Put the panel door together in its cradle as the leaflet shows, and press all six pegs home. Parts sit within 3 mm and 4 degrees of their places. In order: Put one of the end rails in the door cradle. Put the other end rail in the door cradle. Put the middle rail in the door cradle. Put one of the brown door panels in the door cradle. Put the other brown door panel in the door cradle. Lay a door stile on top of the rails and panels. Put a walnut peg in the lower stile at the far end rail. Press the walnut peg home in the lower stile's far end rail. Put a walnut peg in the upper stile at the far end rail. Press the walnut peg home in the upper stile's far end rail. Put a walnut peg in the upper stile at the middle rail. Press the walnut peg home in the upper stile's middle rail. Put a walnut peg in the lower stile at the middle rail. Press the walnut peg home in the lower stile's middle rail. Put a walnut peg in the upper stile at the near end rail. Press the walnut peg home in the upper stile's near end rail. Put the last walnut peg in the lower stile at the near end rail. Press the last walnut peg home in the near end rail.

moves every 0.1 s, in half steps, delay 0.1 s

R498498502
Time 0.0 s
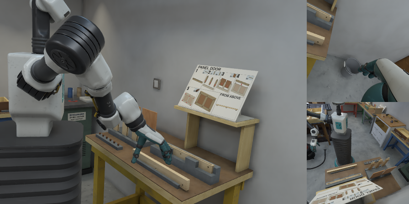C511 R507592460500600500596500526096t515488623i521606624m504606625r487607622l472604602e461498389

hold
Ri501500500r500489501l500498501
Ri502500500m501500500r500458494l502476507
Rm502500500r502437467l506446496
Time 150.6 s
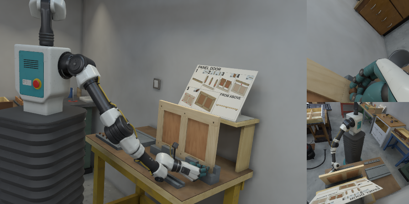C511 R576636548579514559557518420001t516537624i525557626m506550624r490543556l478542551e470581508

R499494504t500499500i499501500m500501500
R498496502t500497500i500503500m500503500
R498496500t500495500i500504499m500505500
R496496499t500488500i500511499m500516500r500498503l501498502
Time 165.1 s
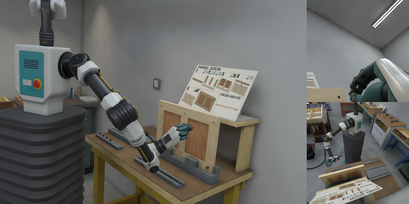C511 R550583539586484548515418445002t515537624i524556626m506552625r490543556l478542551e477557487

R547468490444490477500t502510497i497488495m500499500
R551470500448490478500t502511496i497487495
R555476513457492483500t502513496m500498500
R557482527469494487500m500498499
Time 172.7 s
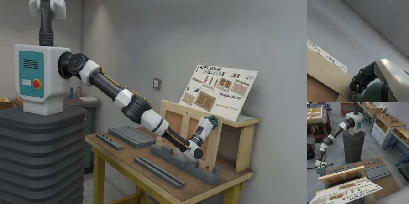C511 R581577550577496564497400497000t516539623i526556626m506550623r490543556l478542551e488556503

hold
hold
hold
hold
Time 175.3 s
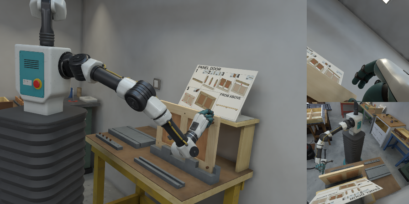C511 R574571545577496564498400497026t515526624i524568625m506568625r490540566l478539560e491541496

R502494510
R504494512
R504496510
R504494510
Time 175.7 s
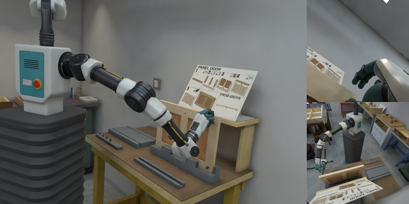C511 R575571546577496564498400497026t515526624i524568625m506568625r490540566l478539560e491542496

R504494510
R506494509
R506496509
R506494509
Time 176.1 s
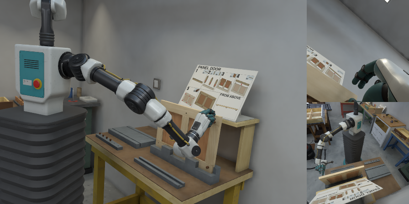C511 R576571547577496564497400497026t515526624i524568625m506568625r490540566l478539560e490544497

R504494512
R506494513t500499501
R508494513
R510494513
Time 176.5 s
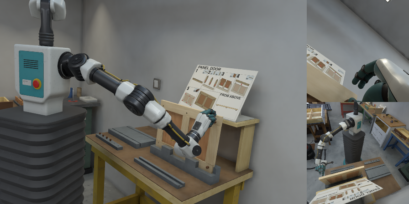C511 R577571548577496564498400497026t515527624i524568625m506568625r490540566l478539560e490546498

R510494515
R511494516
R511492516t498497501
hold
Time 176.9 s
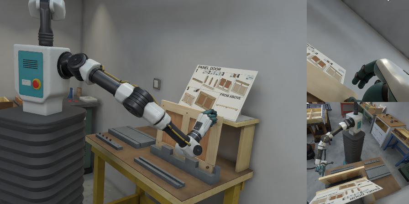C511 R579572549577497564498400498024t516528624i524568625m506568625r490540566l478539560e490548499

R499496504500500500500t498496501
Rt498495501
Rt498494501
hold
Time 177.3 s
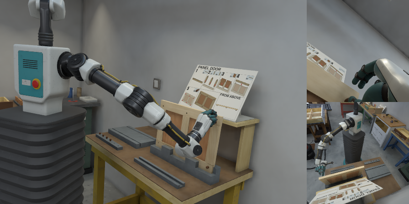C511 R578572549577498564499400498023t515530624i524568625m506568625r490540566l478539560e490548498

Rt498492501
hold
R501494508t498488501i500503500m500503500
R492496499t498487501
R478496487t498486502
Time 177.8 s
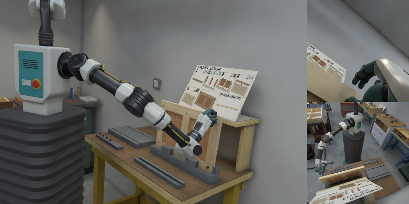C511 R578572549577497564499400498025t515529624i524568625m506568625r490540566l478539560e490548498

R459496474502500500500t499492501
R439496461506502501500t501503500
R425502460523506504500t502507499
R416510469542510511500
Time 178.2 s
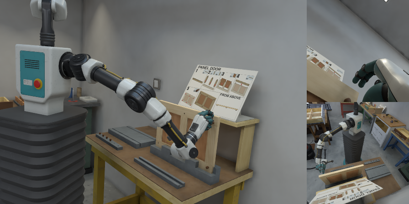C511 R572573544577497564499400496039t514516625i524571625m506571625r490540566l478539560e491540495

R425514486556512517500
R438518502558510519500t500502500
R450520514558508521500
R455524520558508523500
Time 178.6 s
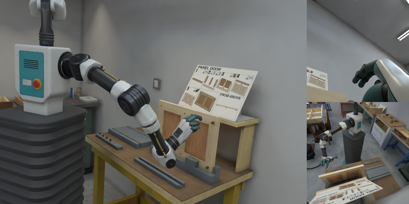C511 R557576539583485554509408462033t515523624i524571625m506571625r490540566l478539560e484546489

R457524525558508523500
R460526529558508523500
R462524530556508521500
R463526532558508521500
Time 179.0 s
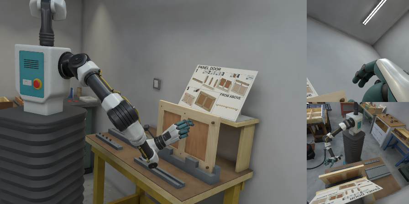C511 R549582543589479541518435426032t515523624i524571625m506571625r490540566l478539560e475562489

R463526534558508521500
R463526536558508523500
R464526538558508521500
R466526538558510521500
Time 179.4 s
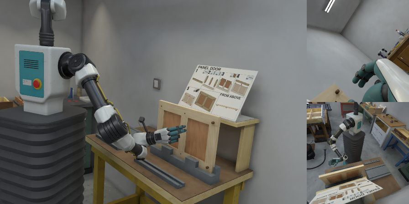C511 R541588549594479526520475405032t515523624i524571625m506571625r490540566l478539560e465578495

R466528540556510521500
R464530542556510521500
R462530543558512521500
R460528543558512521500
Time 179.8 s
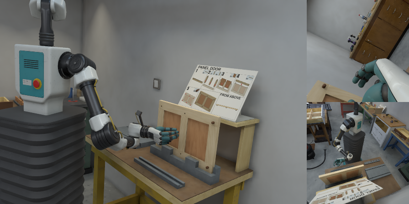C511 R534595556598486511513518403032t515523624i524571625m506571625r490540566l478539560e456589506

R461528545558512521500
R463530547558512521500
R463530549556514523500
R461530549556514523500
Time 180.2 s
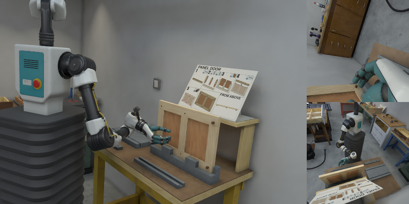C511 R526602565600499499499558419032t515523624i524571625m506571625r490540566l478539560e449596518

R458530551556514523500
R458530551556516523500
R458528553555518526500
R456528556555518526500
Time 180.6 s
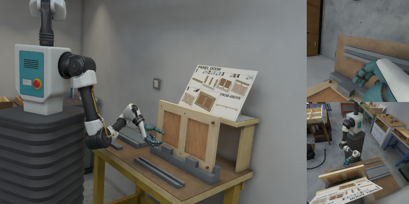C511 R518610575598518491480584450032t515523624i524571625m506571625r490540566l478539560e445600528

R454528556553520528500
R452526556552522530500
R453524558548524533500
R451526563544526535500
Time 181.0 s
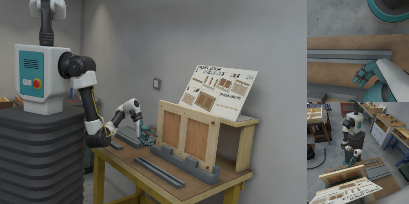C511 R508617586590541489457590489032t515523624i524571625m506571625r490540566l478539560e444600533

R448526565541530538500
R444524566537530543500
R442522566534532545500
R442520564532532545500
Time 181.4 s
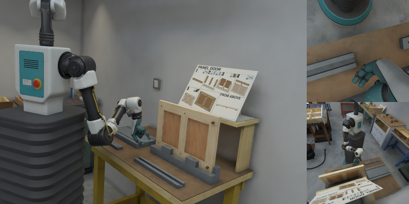C511 R497623599573567488437573525032t515524624i524571625m506571625r490540566l478539560e446600538

R442520564528532546500
R444520566526532548500
R446520566524532549500
R447518561522532549500
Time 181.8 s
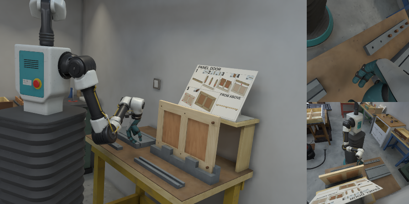C511 R484629613544589490426542553032t515524624i524571625m506571625r490540566l478539560e450598541

R456516552519528543500
R463516545516526538500
R469512535513520530500
R474508527510516523500
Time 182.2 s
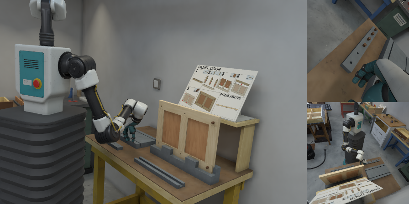C511 R473633625512599496431511572032t515524624i524571625m506571625r490540566l478539560e453597542

R484502515506510513500
R493500505
R498500500500500502500
hold
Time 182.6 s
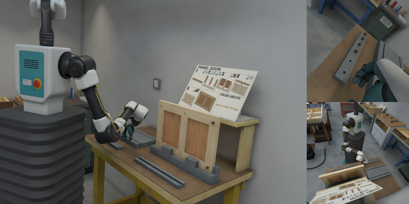C511 R469634629501600500436500577032t515524624i524571625m506571625r490540566l478539560e453597541

hold
B501502500
R498496500 B504511500
B509525500
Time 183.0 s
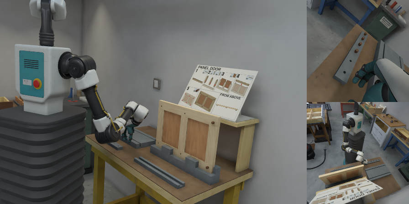C511 R469634629500600500436500577032t515524624i524571625m506571625r490540566l478539560e453597542

B515537500
B519547500
B521552500
B521552500
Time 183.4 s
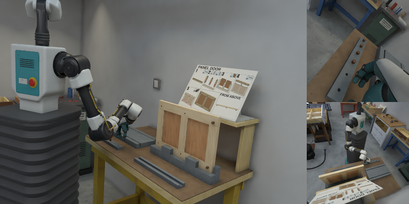C511 R456634639500600501436500577032t515524624i524571625m506571625r490540566l478539560e440598553

B518546500
B515538500
B510526500
B505512500
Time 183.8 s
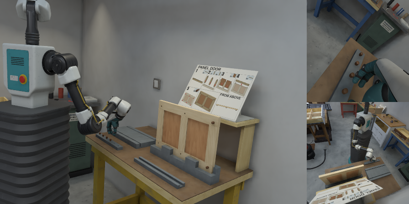C511 R440634655501600500436501577032t515524624i524571625m506571625r490540566l478539560e425597567

hold
hold
hold
hold
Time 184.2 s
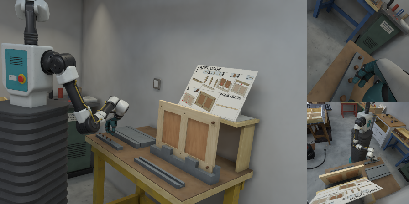C511 R438634656500600500436500577032t515524624i524571625m506571625r490540566l478539560e422597569

hold
hold
hold
hold
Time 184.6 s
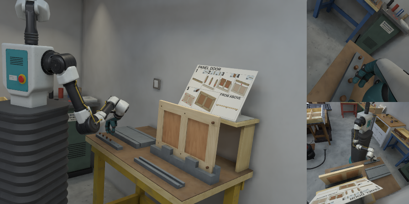C511 R437634657500600500436500577032t515524624i524571625m506571625r490540566l478539560e422597569

R501512494
R501526492
R500536490
R501536492
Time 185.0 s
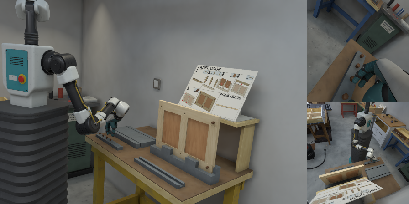C511 R438637656500600500436500577032t515524624i524571625m506571625r490540566l478539560e421597568

R499530496
R498522500
R498510500
hold
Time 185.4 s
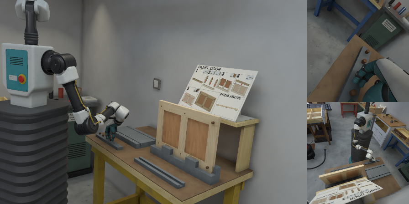C511 R438644655500600500436500577032t515524624i524571625m506571625r490540566l478539560e420598568

hold
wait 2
R498498500
R500500500
hold
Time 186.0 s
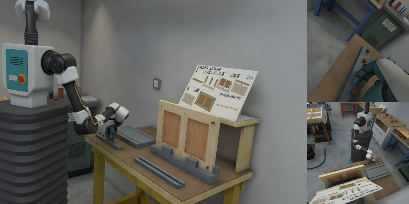C511 R439645655500600500436500577032t515524624i524571625m506571625r490540566l478539560e420598568

R500498500
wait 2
Rt500505500i500496500m500496500
hold
Rt500505500i500496500m500496500
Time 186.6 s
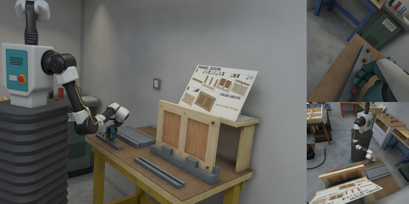C511 R439645655500600500436500577028t515526624i524569625m506569625r490540566l478539560e420598568

Rt500504500i500496500m500495500
Rt500504500i500496500
Rt500504500i500496500m500495500
Rt500504500i500496500m500495500
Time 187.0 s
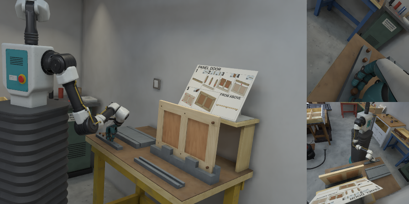C511 R439645655500600500436500577017t515531624i524564625m506563625r490540566l478539560e420598568

Rt500504500i500496500m500495500
Rt500504500i500496500m500495500
Rt500505500i500496500m500495500
Rt500505500i500495500m500495500
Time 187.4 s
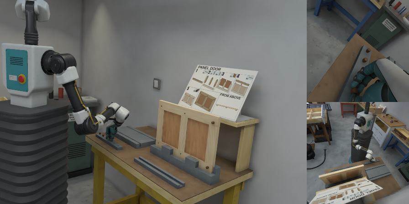C511 R439645655500600500436500577008t515535625i524559625m506557625r490540566l478539560e420598568

Rt500500499i499500500m500495500
Rt500502499i499499500m500497500
Rt501508498i499496499m500499499l500500499
Rt501514496i499493498m500498498r500500497l501500497
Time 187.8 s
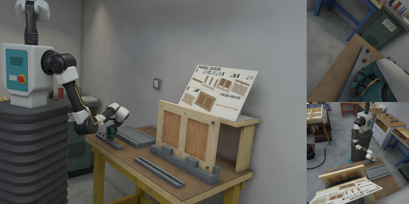C511 R439645655500600500436500577006t515535625i524559626m506553626r490540566l478539560e420598568

hold
R498498500m500497498r500500497
R498494500i498493497r500500497l501500498
R496472501l501500498
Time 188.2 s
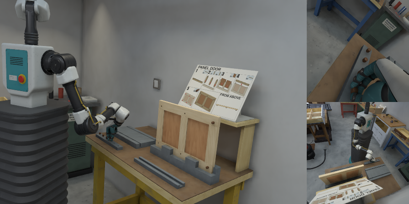C511 R439645655500600500436500577002t515538624i524558626m506553624r490540563l479539557e420598568

R498446498498498498500i498492497r500500497l500500498
R508422489494494489500r500500497l500500498
R522412476488488478500t502512496i499491497l500500498
R540416457484480464500t502514496i498490497m500497499r500501497l500501498
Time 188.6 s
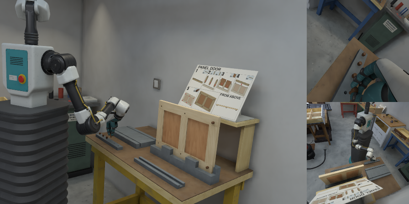C511 R440633653506600498434505575002t515538624i524559626m506552624r490540559l479540554e423597567

R551426441478474455500l500501498
R563442429476472449500t502513495i498489496
R571456424475472445500r500501499l500501499
R574466421477472445500
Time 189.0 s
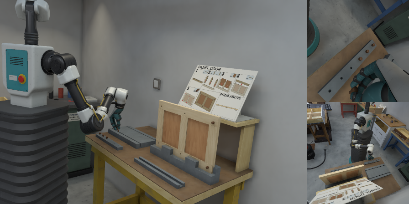C511 R453619640538592488429537560001t515539624i525559626m506552624r490541557l478541552e427595567

R574472419475470445500
R574476421471470448500r499502499l500501499
R575476423469470448500
R573476423464470451500
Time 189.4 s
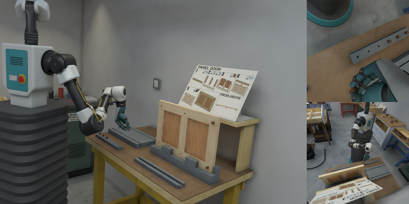C511 R470613624572568486439571536000t514540624i525559626m506551624r490542556l478542551e429594559

R569474424460470454500
R563476429457470458500
R558478434453470461500
R553478441451472463500
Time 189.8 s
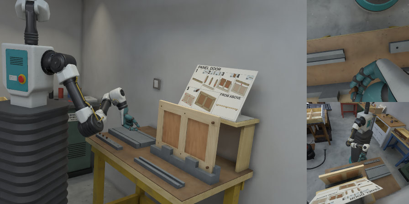C511 R486607609591539489461592502000t514540624i525559626m506551624r490543556l478542551e431591549

R548476444449472464500
R546476446446474466500t503512496i496488496
R545478450444476469500
R542478457444478469500
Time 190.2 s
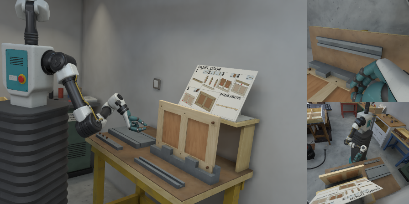C511 R496602597599513499487592463000t514540624i525559626m506551624r490543556l478542551e430589540

R538478461445478471500
R537478464445480473500t504513496m500499500
R535476464445482473500
R533474466443482473500
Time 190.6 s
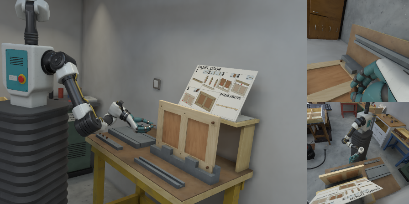C511 R505597589599495513513570430000t515540624i524559626m506551624r490543556l478542551e432584531

R531472469443484475500
R531472469441486475500
R529474469441486475500
R528474473441486475500t503512496m500501500
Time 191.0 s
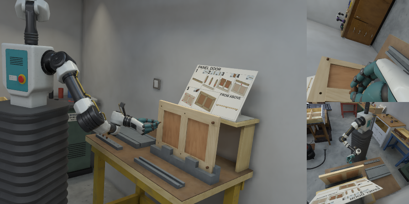C511 R512591583595485528532532411000t515540624i524559626m506551624r490543556l478542551e436576523

R529474477441488475500
R531472479441488475500
R531474481443490475500
R532474483441490475500
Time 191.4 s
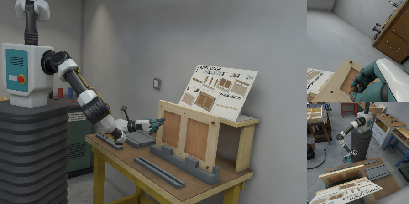C511 R518586578589484544542487410001t515540624i524559626m506551624r490543556l478542551e443564518

R530474485441492475500
R532472487441492473500
R533474489443492473500
R538474494443492473500
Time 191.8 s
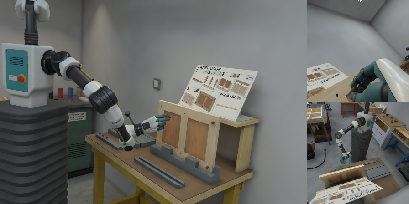C511 R525582575583489555541444428001t515540624i524559626m506551624r490543556l478542551e451551517

R541476503447492474500
R549480516458494478500
R553486526469498485500
R548492531482500491500
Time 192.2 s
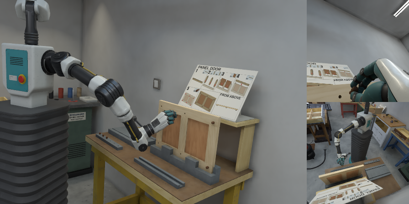C511 R535578576578496562532417454001t515540624i524559626m506551624r490543556l478542551e456544520

R535494531493500497500
R518496521
hold
hold
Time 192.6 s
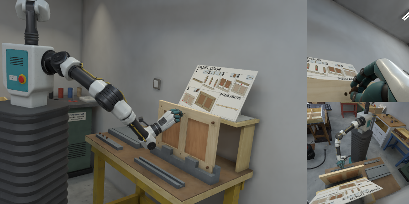C511 R541578581578497562529414459001t515540624i524559626m506551624r490543556l478542551e456550523

Rt502512496m500502501
R498496502
hold
hold
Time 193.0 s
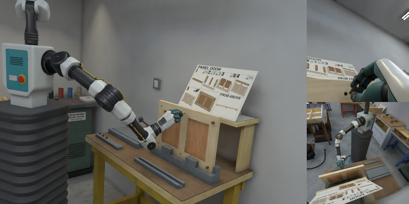C511 R541578581578497562529414459000t515540624i524560626m506552624r490543556l478542551e456550523

R501494508502498498500
R504494512
R504496513501500496500
R504496513503500495500
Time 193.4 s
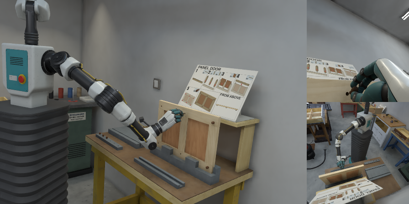C511 R542578582578495563529414458000t515540624i524560626m506552624r490543556l478542551e455552524

R504496512
R506496509
R504496510
R503496508
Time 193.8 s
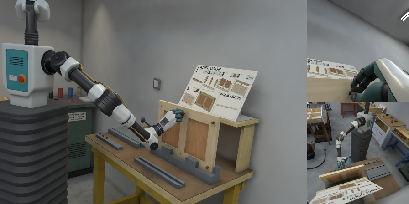C511 R544578584578493563527414457000t515540624i524560626m506552624r490543556l478542551e454556526

R503496508
R503496508
hold
hold
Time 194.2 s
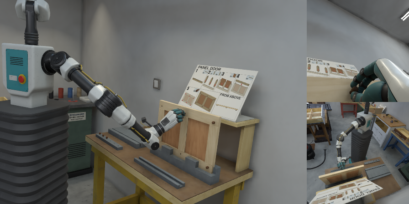C511 R545578585578493563527414457000t514540624i524560626m506552624r490543556l478542551e454557527

hold
hold
hold
R497494507
Rt504511496
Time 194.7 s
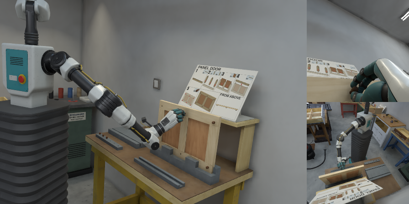C511 R545578585578493563527414457000t514540624i524560626m506552624r490543556l478542551e454557527

hold
hold
hold
R501496504
